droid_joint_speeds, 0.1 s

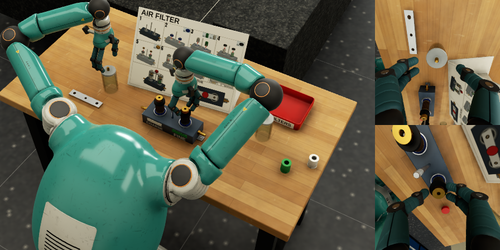R joints 148 56 -91 115 120 -81 111, 394 -43 964, 0 0 -100, 91 -42 0, 33, tips 0 -26 146, 12 25 146, -12 25 146. L joints 121 95 -67 114 -67 102 50, 437 307 988, 0 0 -100, 100 0 0, 74, tips 0 46 145, 12 -45 146, -12 -45 146. Torso joints 356. Base. Camera -653 -660 2337, 55 32 -77, 50 -86 0

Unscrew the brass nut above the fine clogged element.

[0.22, -0.02, -0.27, -0.02, 0.14, 0.15, 2.10, 0.87, 0.000, 0.070, 0.000, 0.000, -0.070, 0.000, 0.000, -0.070, -0.001, 0.00, 0.00, 0.00, 0.00, 0.00, 0.00, 0.00, 0.41, 0.000, 0.000, 0.000, 0.000, 0.000, 0.000, 0.000, 0.000, 0.000, 0.001, 0.000, 0.000, 0.00]
